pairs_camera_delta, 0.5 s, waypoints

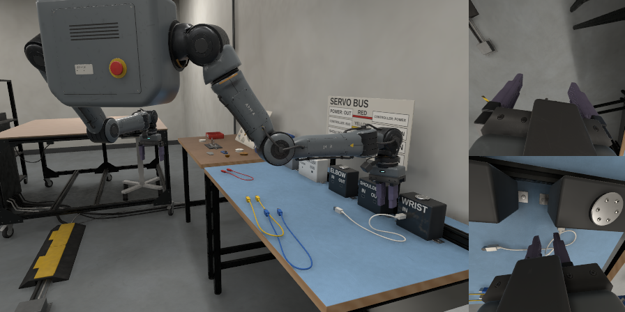R 492 150 1002, 8 98 16, 57 9 -82, 27. L -418 10 1580, 1 97 23, 98 4 -21, 94. Base. Camera 1263, -1 -97 -23

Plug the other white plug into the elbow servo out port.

R: position x=-58 y=-10 z=+52 rotation rx=-7.7 ry=-32.1 rz=-13.5 grip=-7 | L: position x=+0 y=+0 z=+0 | base forward=+0 left=+0 turn_left=+0.0
